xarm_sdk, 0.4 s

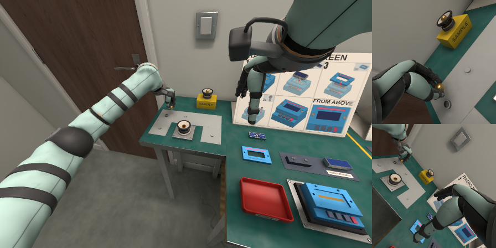R 471 -87 242, 0 0 -100, 100 0 0, 81, tips 13 -10 103, 18 89 104, 3 89 105. L 727 145 56, 0 0 -100, -96 28 0, 13, tips 12 -25 105, 21 -50 107, 6 -51 106. Camera 237 10 390, 73 10 -67, 10 -99 -3
right.set_servo_cartesian([470.8, -87.1, 241.6, -179.8, 0.1, 90.0])
right.set_gripper_position(850)
right.move_thumb(12.6, -10.2, 103.3)
right.move_index(17.8, 89.0, 104.3)
right.move_middle(3.4, 89.4, 105.3)
left.set_servo_cartesian([727.0, 144.9, 55.8, -179.9, 0.0, -106.1])
left.set_gripper_position(134)
left.move_thumb(11.8, -25.1, 105.3)
left.move_index(21.2, -50.1, 106.6)
left.move_middle(5.6, -50.7, 105.7)

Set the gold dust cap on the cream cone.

right.set_servo_cartesian([470.5, -87.2, 241.7, -179.8, 0.1, 90.0])
left.set_servo_cartesian([677.6, 113.2, 97.5, -179.8, 0.0, -106.3])
left.set_gripper_position(0)
left.move_thumb(12.8, -30.9, 104.2)
left.move_index(20.1, -45.5, 105.3)
left.move_middle(5.5, -49.5, 105.4)
